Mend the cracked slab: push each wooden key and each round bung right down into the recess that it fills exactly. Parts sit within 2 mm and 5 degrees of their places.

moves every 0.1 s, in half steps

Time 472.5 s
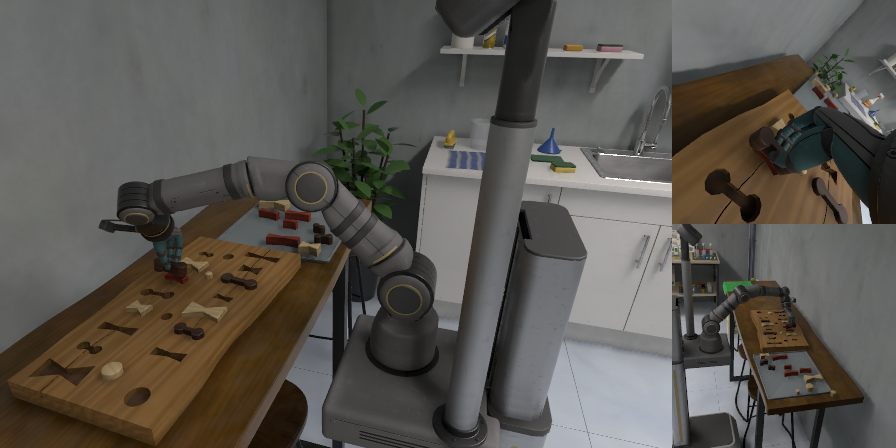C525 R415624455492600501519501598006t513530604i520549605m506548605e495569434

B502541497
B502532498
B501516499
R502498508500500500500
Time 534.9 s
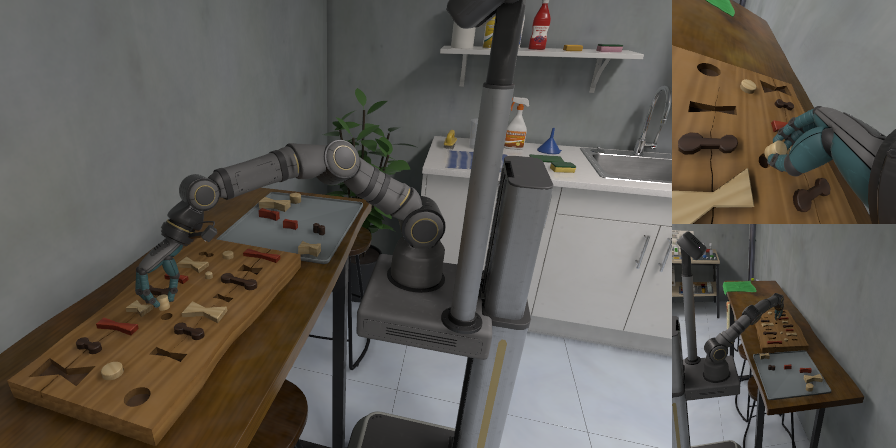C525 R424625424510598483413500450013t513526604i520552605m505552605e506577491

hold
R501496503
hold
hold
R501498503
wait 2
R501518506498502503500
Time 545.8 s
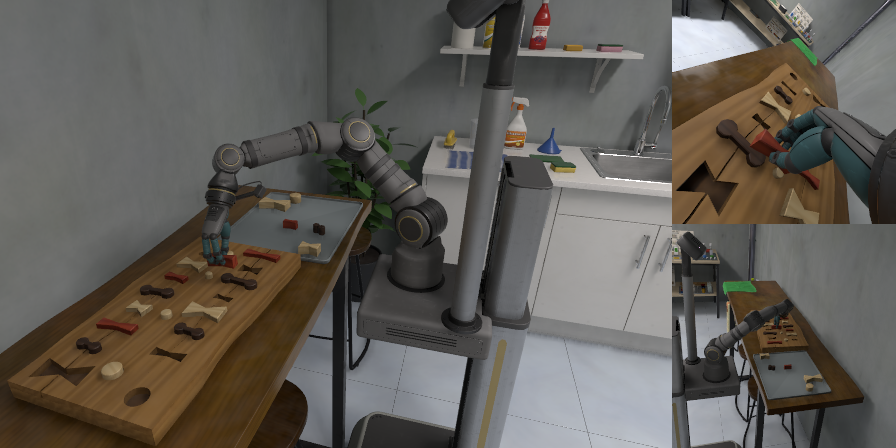C525 R445621455507600497467500405005t512529604i520547605m505548605e517571519

R487504365499496497500
R489512380499496497500
R491516405
R495512440
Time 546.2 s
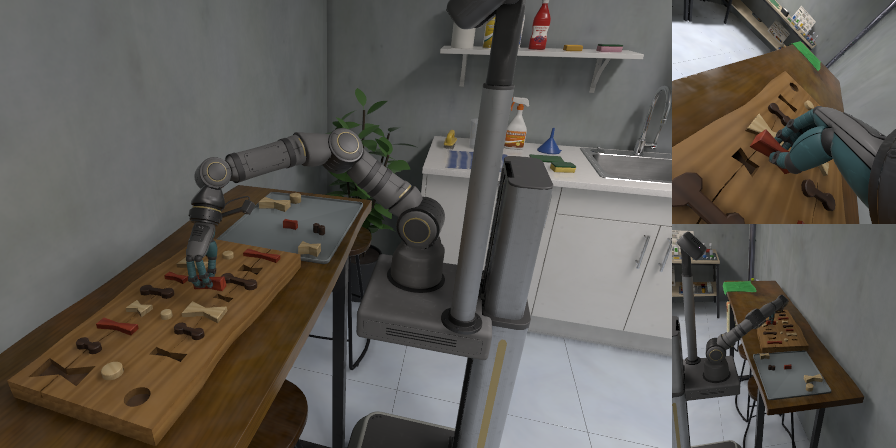C525 R443623437509600498469501405005t512529604i520547605m505548605e509575508

R497506470
hold
R500500500499500502500
hold
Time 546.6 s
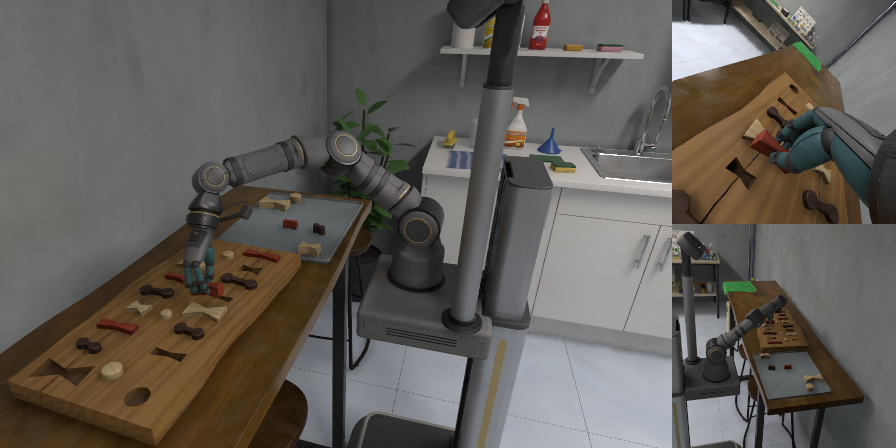C525 R443624434509600497469500405005t512529604i520547605m505548605e507576505

hold
B500501500
B500508500
B499523499
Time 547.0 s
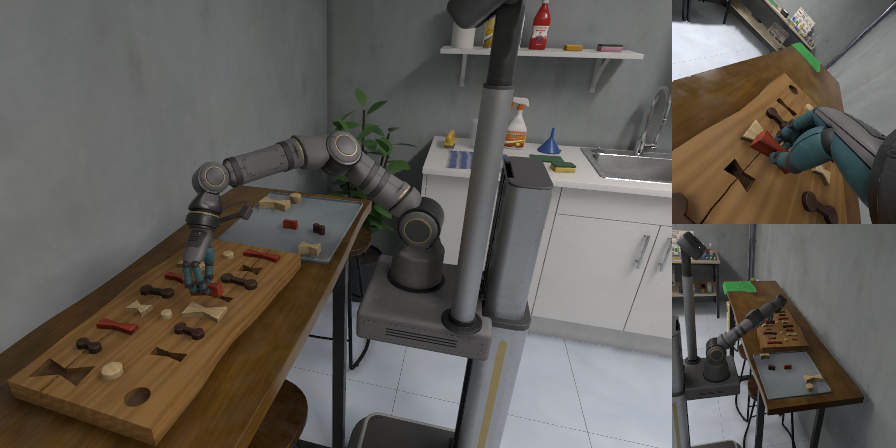C525 R442624433508600497469500405005t512529604i520547605m505548605e507576504

B498538499
B498549498
B498555498
B498554498
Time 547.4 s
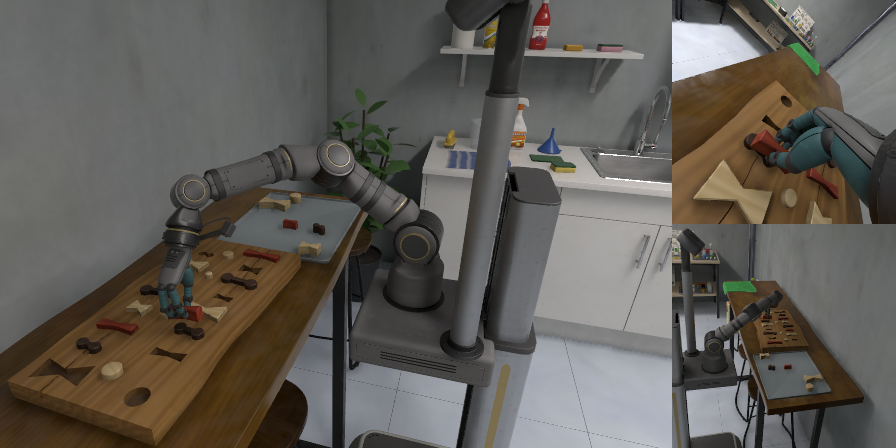C525 R437624412509600497469500405005t512529604i520547605m505548605e503576486

B498548499
B499537499
B499522499
hold
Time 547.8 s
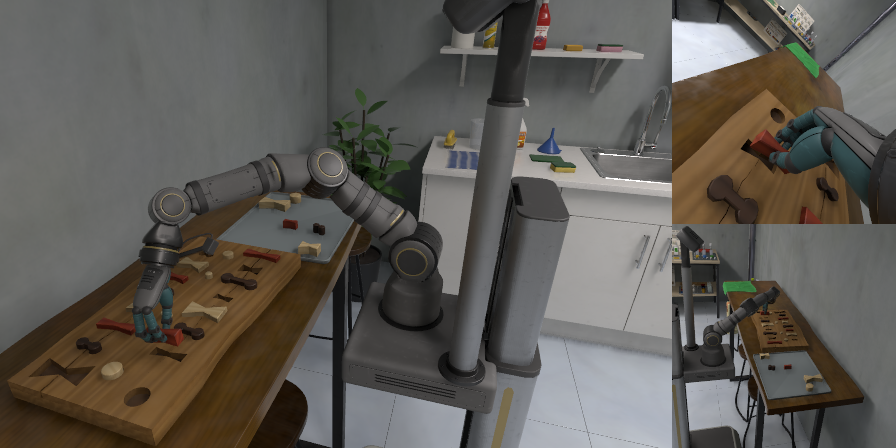C525 R433624399509600497469500405005t512529604i520547605m505548605e499576470

R503496507
hold
hold
Rt503515495i498491497
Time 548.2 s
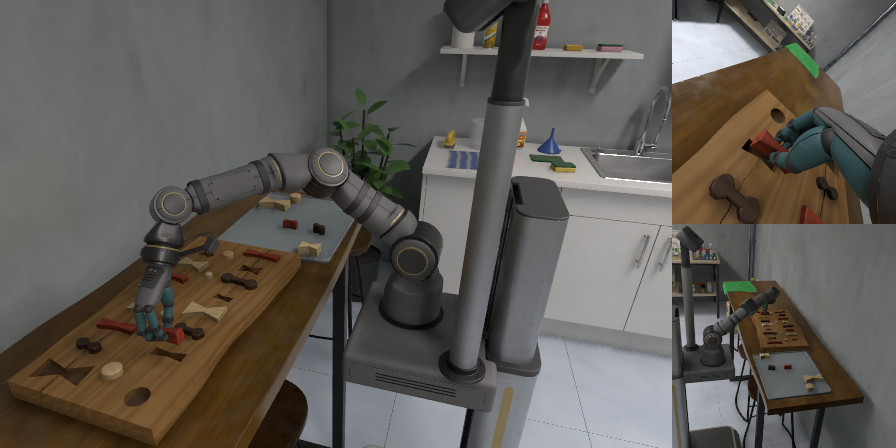C525 R434624399509600497469500405005t512529604i520547605m505548605e499576470

hold
hold
R502512497497502498500
R504524493495506497500
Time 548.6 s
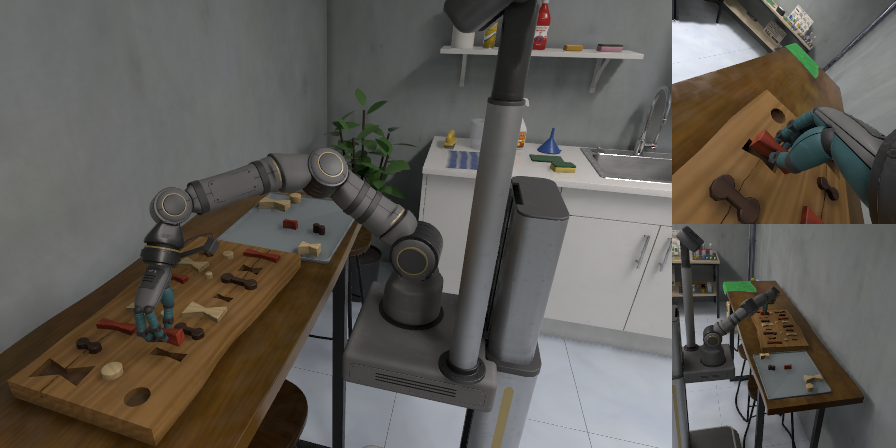C525 R434625399509600496468499405005t512529604i521546605m505548605e499576470

R503530495495506497500
R502528497
R500522500
R500518500
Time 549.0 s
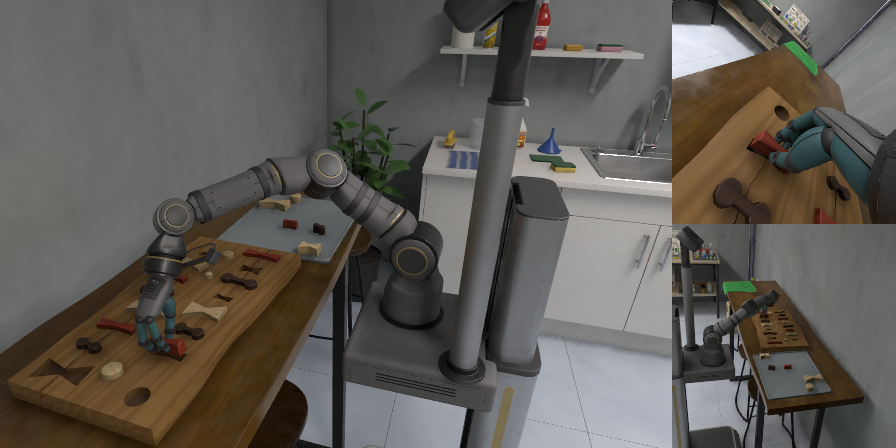C525 R434629398510599494466498406005t512529604i521546605m505548605e499577471

R499512502
R498508503501500503500
R499506502504500509500
R502506501506500518500
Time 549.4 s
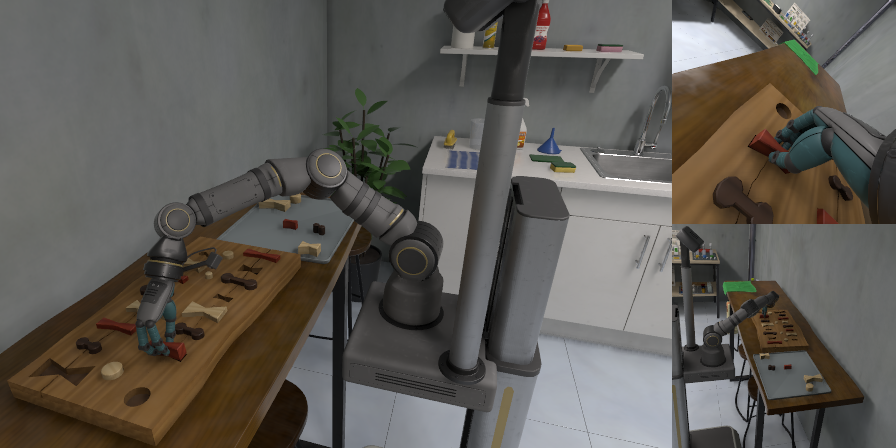C525 R434631398507600495466498406005t513529604i521546605m505548605e499577471

hold
R501502503
hold
hold
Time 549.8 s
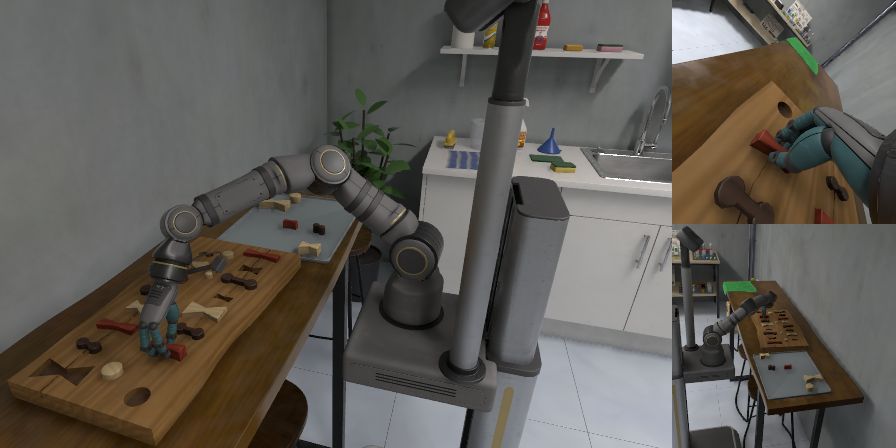C525 R434631398502600497466498406005t513529604i521547605m505548605e500575472

hold
R500502504t502511496i498493497m500496498
R499504502t500504499i499497499m500498499
Rt500499500i500501500m500501500
R499498502502500501500t500499500i500501500m500501500
